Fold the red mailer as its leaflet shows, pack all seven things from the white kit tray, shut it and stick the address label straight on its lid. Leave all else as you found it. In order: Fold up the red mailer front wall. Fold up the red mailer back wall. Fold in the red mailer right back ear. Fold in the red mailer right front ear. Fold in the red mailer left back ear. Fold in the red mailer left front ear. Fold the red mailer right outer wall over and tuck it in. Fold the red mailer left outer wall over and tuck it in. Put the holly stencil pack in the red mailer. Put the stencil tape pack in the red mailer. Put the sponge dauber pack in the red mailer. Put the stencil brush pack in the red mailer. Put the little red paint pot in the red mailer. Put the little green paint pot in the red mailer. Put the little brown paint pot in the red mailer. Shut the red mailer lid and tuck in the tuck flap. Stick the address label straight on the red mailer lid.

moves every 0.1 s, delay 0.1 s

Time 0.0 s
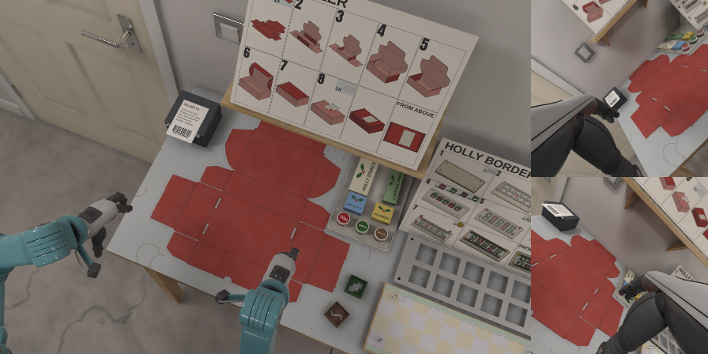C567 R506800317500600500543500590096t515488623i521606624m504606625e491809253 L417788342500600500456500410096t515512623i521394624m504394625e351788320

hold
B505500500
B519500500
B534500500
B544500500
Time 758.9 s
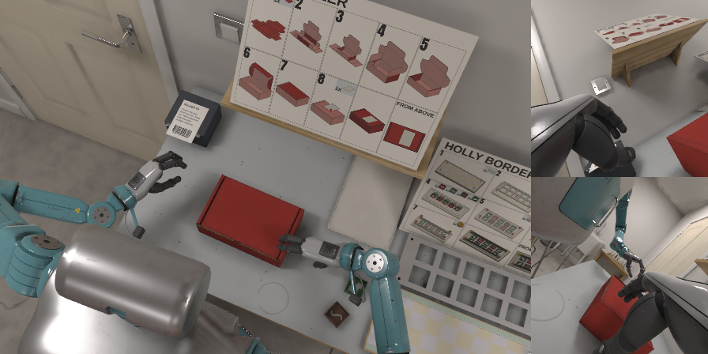C567 R521831339462591517417458536090t515495625i521599626m504599626e563798255 L444822391562565544469572438025t515473624i521433625m504433625e340779358

L488508519512487502500
L489511517512487502500
L490513516512487502500
L493515517512487502500
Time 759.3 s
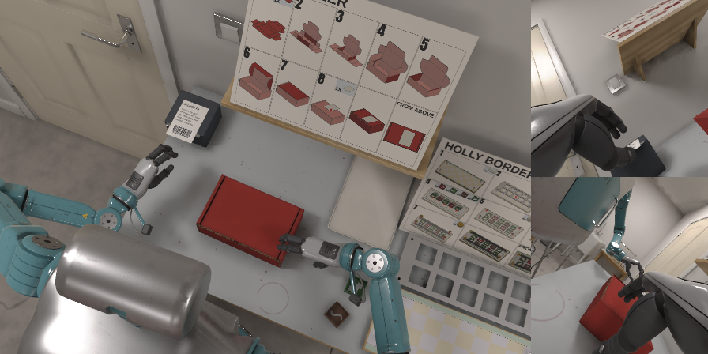C567 R521831339462591517417458536090t515495625i521599626m504599626e563798255 L438825399550556566477582447025t515473624i521433625m504433625e343784359

L498515520512488502500
L504515526510489502500
L508514530508491502500
L507508521505495501500
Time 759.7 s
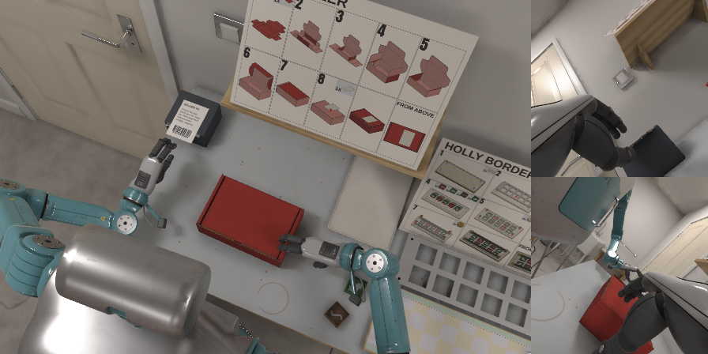C567 R521831339462591517417458536090t515495625i521599626m504599626e563798255 L438831410537546581483589457025t515473624i521433625m504433625e351794359

L503503508
hold
hold
hold
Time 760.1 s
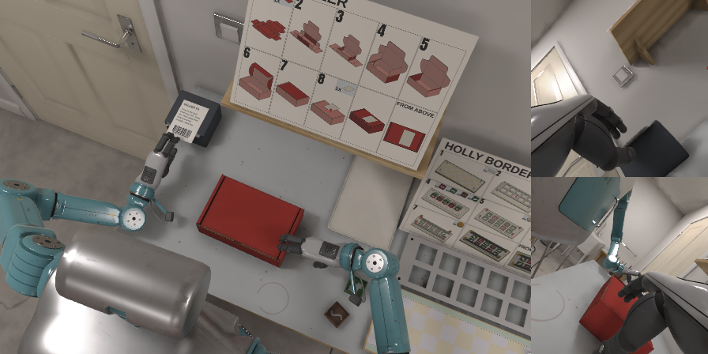C567 R521831339462591517417458536090t515495625i521599626m504599626e563798255 L439833414534543583484590460025t515473624i521433625m504433625e356797360

L504500507
L507500515
L509501518e511500508
L508501517
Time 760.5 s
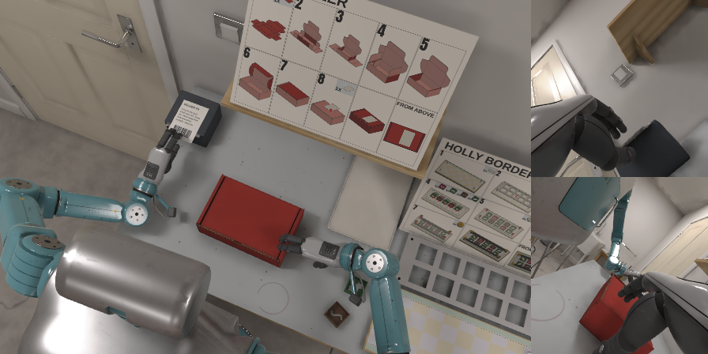C567 R521831339462591517417458536090t515495625i521599626m504599626e563798255 L441833418534544583483590460025t515473624i521433625m504433625e357798361

L505500510
L502500503
hold
L500500500
hold
Lt500495500i500504500m500504500
L500500501
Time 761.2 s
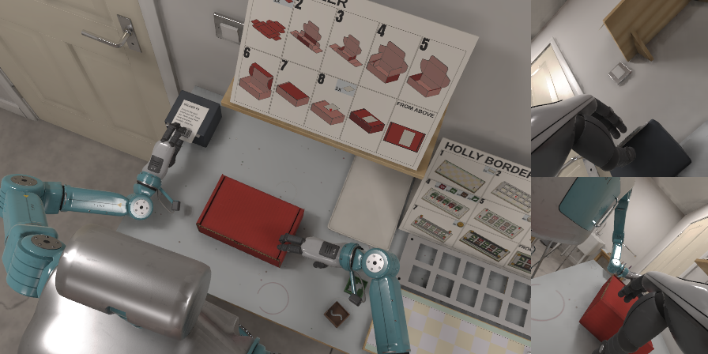C567 R521831339462591517417458536090t515495625i521599626m504599626e563798255 L443833421534544583483590460025t515473624i521433625m504433625e360797363

Li500505500m500505500
Lt500496500i500505500m500505500
Lt500497500i500505500m500505500
Lt500496500i500505500m500505500
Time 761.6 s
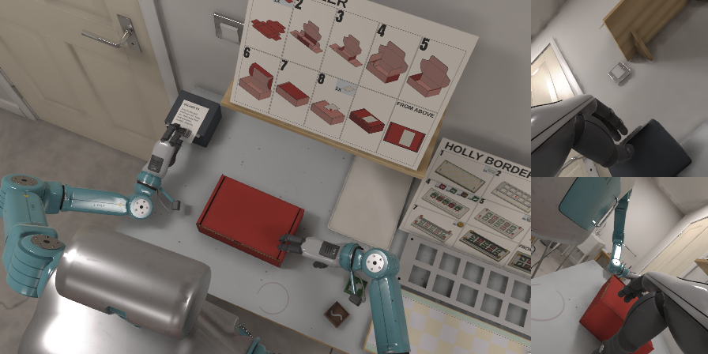C567 R521831339462591517417458536090t515495625i521599626m504599626e563798255 L443833421534544583483590460015t516468624i521439625m504438625e360797363

Lt500496500i500505500m500505500
Lt499496500i500505500m500505500
Lt499496500i500505500m500505500
Lt500496500i500505500m500505500
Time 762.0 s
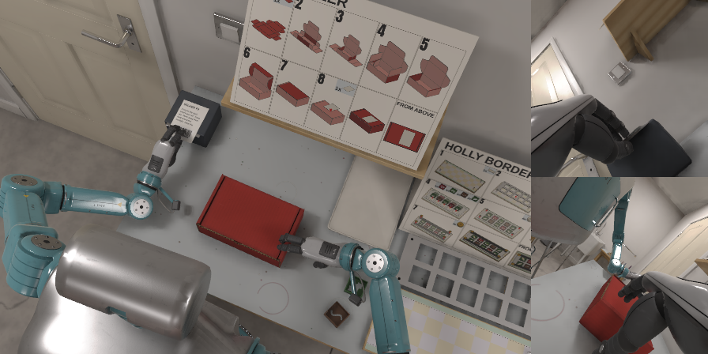C567 R521831339462591517417458536090t515495625i521599626m504599626e563798255 L443833421534544583483590460004t515464624i521444626m504444625e360797363

Lt500496500i500500499m500499500
Lt500499500i500503499m500502499
Lt501493498i500506498m500504498
Lt501489495i499511496m500507497
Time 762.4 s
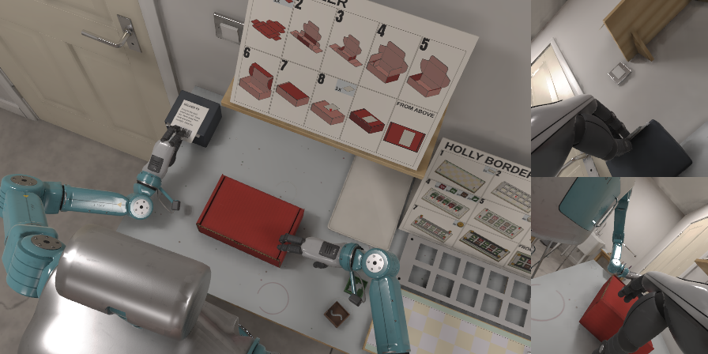C567 R521831339462591517417458536090t515495625i521599626m504599626e563798255 L443833421534544583483590460001t515462625i521445626m504445626e360797363

Lt502485494i499513495m500507497
hold
L500502500
Lt501487495
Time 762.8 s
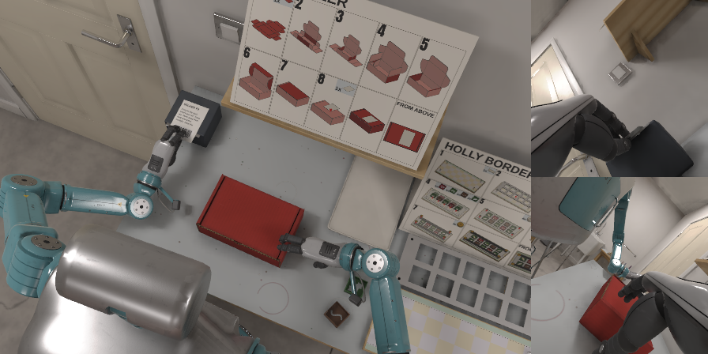C567 R521831339462591517417458536090t515495625i521599626m504599626e563798255 L443832422534543584484590460000t515459624i522448626m504447625e360797363

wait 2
L501500501
L501497501
L501495502
L502494502
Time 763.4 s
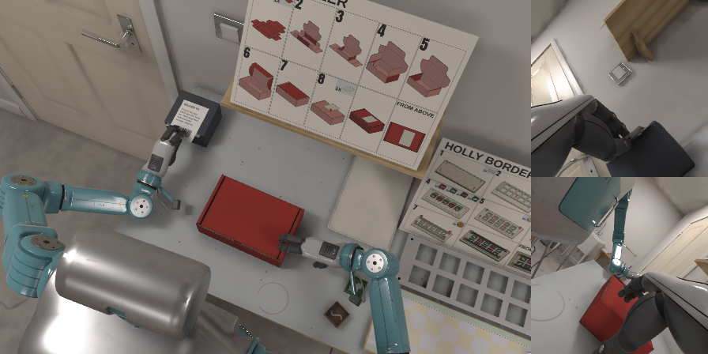C567 R520831339462591517417458536090t515495625i521599626m504599626e563798255 L443832422534543583484590460000t515459624i522448625m504448625e360797363

L502493502
L502492502
L501490502
L501490502
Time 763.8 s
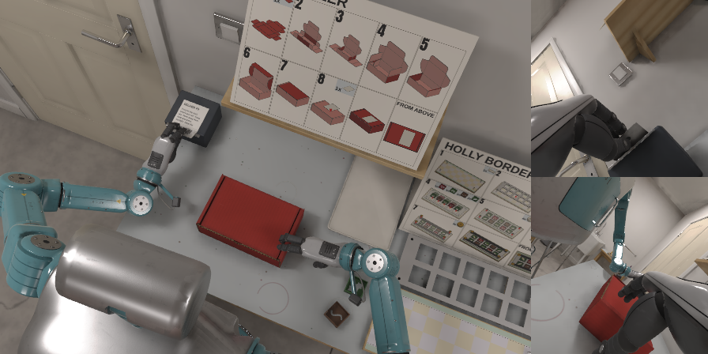C567 R521831339462591517417458536090t515495625i521599626m504599626e563798255 L443829423534544583484590459000t515459623i522449625m504448625e359796364

L501490502
L501492502
L501494501
hold
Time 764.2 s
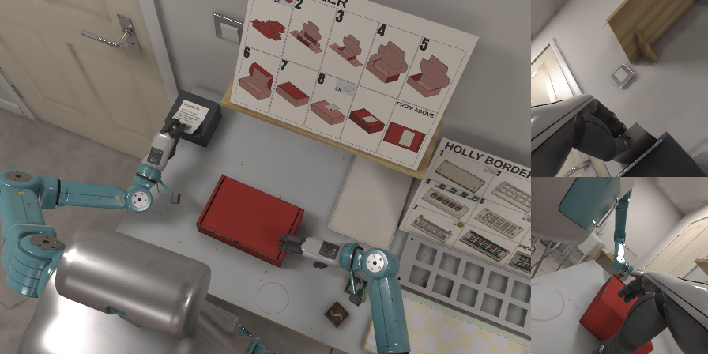C567 R521831339462591517417458536090t515495625i521599626m504599626e563798255 L444825423534544583483590459000t515459623i522449625m504448625e358794364

hold
hold
L501491503
L501481505
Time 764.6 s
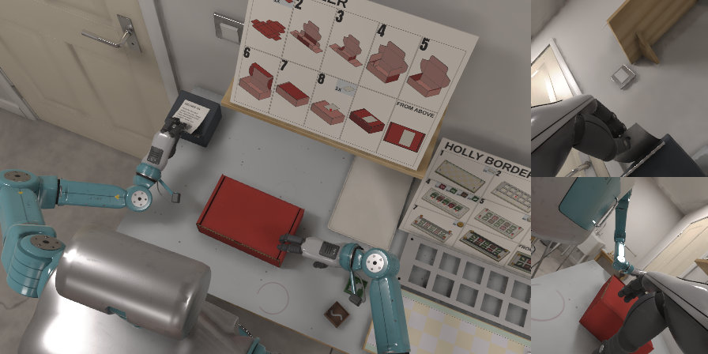C567 R521831339462591517417458536090t515495625i521599626m504599626e563798255 L444824423534544583483590460000t515459623i522449625m504448625e358794365

L501476504502500500500
L500477500503500499500e496490504
L498479496504500498500
L497481493505500498500
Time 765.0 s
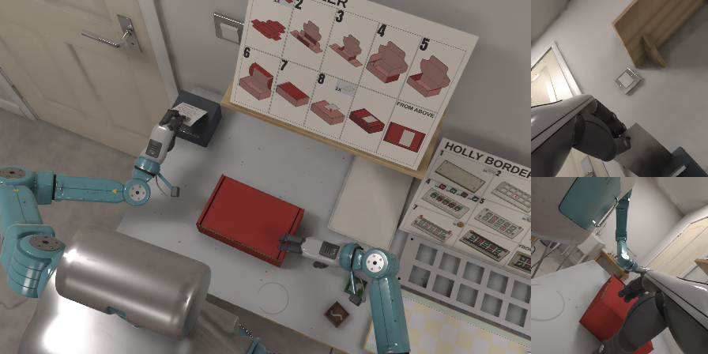C567 R521831339462591517417458536090t515495625i521599626m504599626e563798255 L444816425534542584484591461000t515459623i522449625m504448625e356791366

L494485487505500498500
L493489482505500498500
L495494487
hold
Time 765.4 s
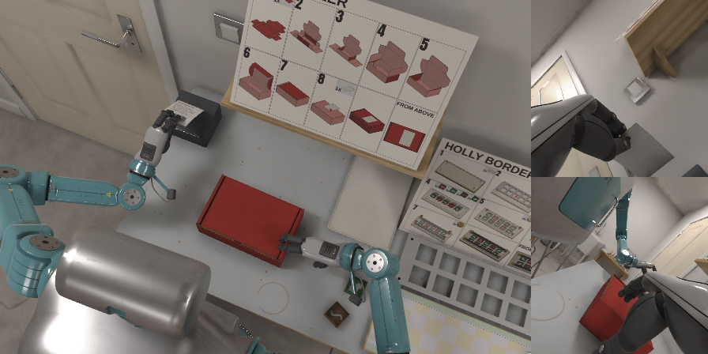C567 R521831339462591517417458536090t515495625i521599626m504599626e563798255 L442808420535535587487594468000t515459623i522449625m504448625e353789365

Lm501506497
L500500500
hold
R501500500
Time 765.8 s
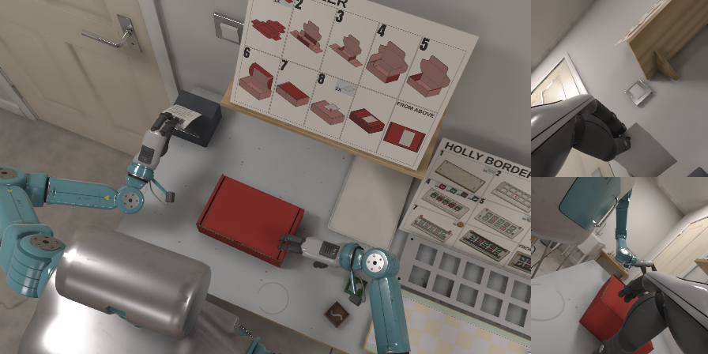C567 R521831339462591517417458536090t515495625i521599626m504599626e563798255 L442808418535534587487594469000t515459623i522449625m504448625e353789364

R501500502 B499500500
R502500504 B496500500
R502500505 B494500500
R503500506 B492500500
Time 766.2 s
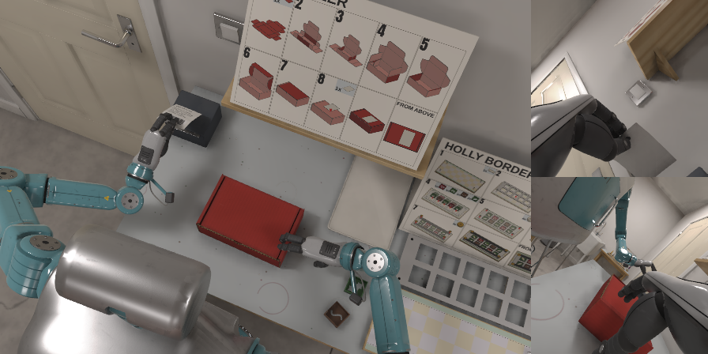C567 R521831340462591517417458536090t515495625i521599626m504599626e563798255 L441808418535534587487594469000t515459623i522449625m504448625e352789364

R504500508 B491500500
R505500510 B490500500
R506500511 B488500500
R506500513 B487500500
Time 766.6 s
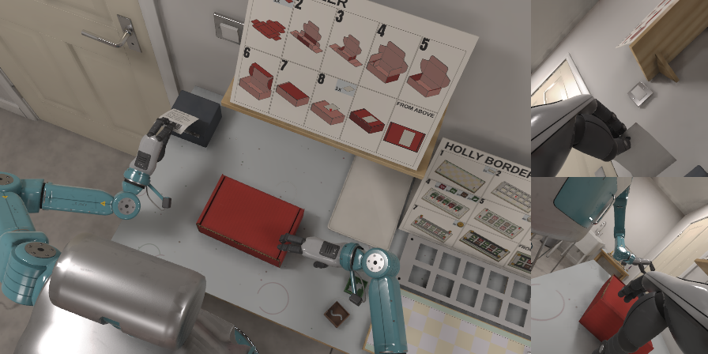C567 R521831339462591517417458536090t515495625i521599626m504599626e561799255 L440808414535534587487594469000t515459623i522449625m504448625e351789360

R506500513 B486500500
R507500514 B485500500
R507500514 B484500500
R507500515 B484500500
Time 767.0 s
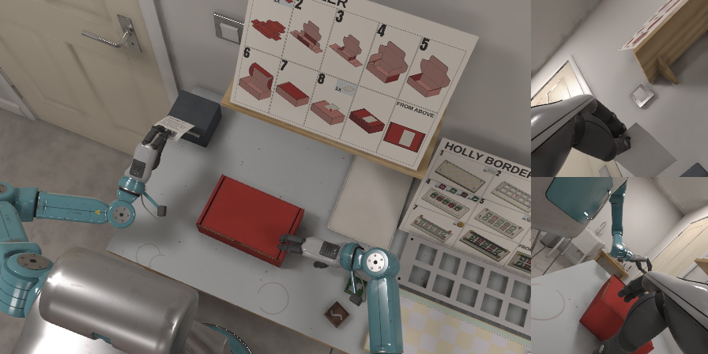C567 R521831339461591517417458536090t515495625i521599626m504599626e557800255 L437808409535534587487594469000t515459623i522449625m504448625e348789355

R507500515 B484500500
R507500515 Lt502489496i498511495 B485500500
R507500514 B485500500
R507500514 B485500500
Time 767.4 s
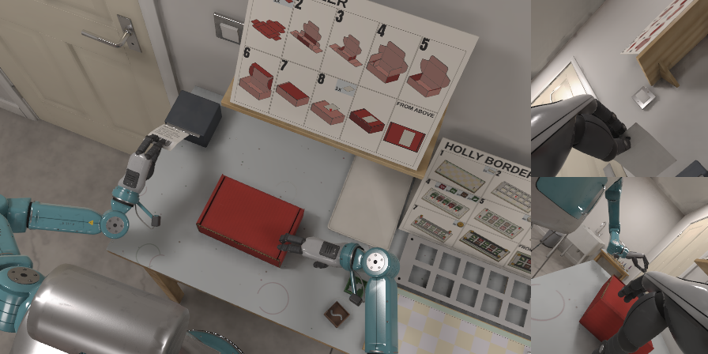C567 R521831339461591517417458536090t515495625i521599626m504599626e553800256 L434808402535534587487594469000t515459623i522449625m504448625e345789348

R506500513 B486500500
R506500512 B487500500
R505500511 B489500500
R505500510 B490500500
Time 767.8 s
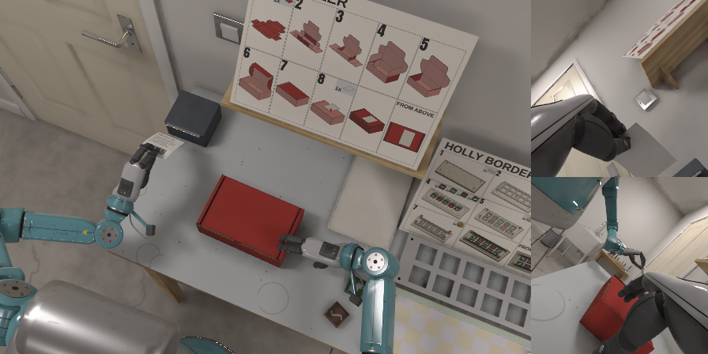C567 R521831339461591517417458536090t515495625i521599626m504599626e550799256 L431808397535534587487594469000t515459623i521449625m504448625e342789343

R504500508 B491500500
R503500506 B493500500
R502500505 B495500500
R502500504 B497500500
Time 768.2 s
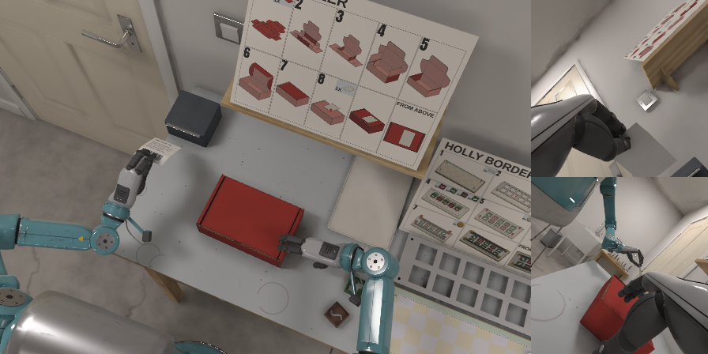C567 R521831339461591517417458536090t515495625i521599626m504599626e547799257 L429808393535534587487594469000t515459623i521449625m504448625e340789339

hold
hold
R502496503500500497500t500501500m500498500 L514500493
R504491506499501494500t500507500i500494500m500493500 L529500486
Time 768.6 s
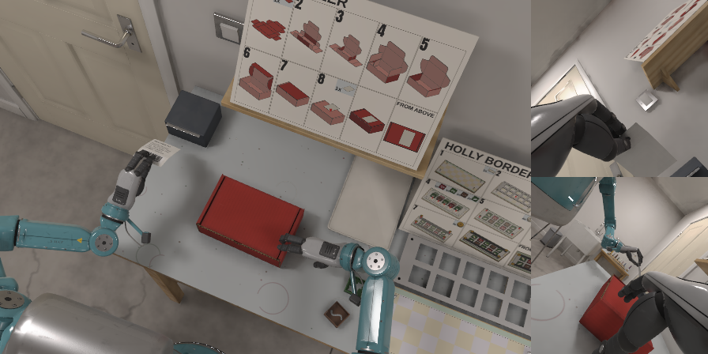C567 R521831339462591517417458536090t515495625i521599626m504599626e547798257 L429808392535534587487594469000t515459623i521449625m504448625e340789338

R505489508499501493500t500511500i500490500m500489500 L536500482
R504490509499501493500t500510500i500491500m500488500 L535500482
R503491510499501493500t500510499i500492499m500488499 L534501482e530517503
R503494509499501493500t500510500i500491500m500489500 L533501482500501499500
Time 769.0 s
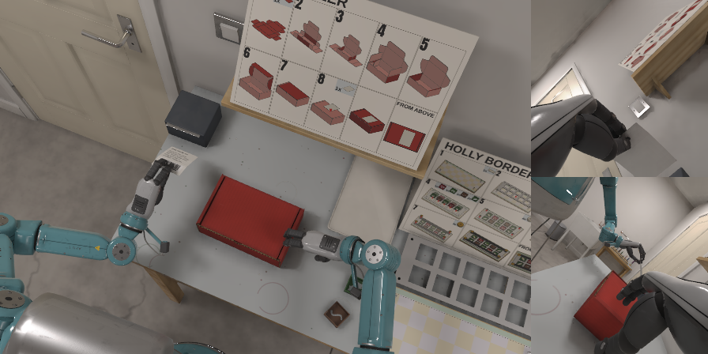C567 R523827342470594516413466537070t515504625i521590626m504589626e548795260 L442808386535534587487594469000t515459623i521449625m504448625e350797339

R503495509499501493500t500510500i500491500m500495500 L534500481
R503495510500501493500t500504500i500496500m500496500 L534500481
R502496510500500493500t500502500i500496500 L534500481e534514498
R502497511499500493500t500501500 L534501481
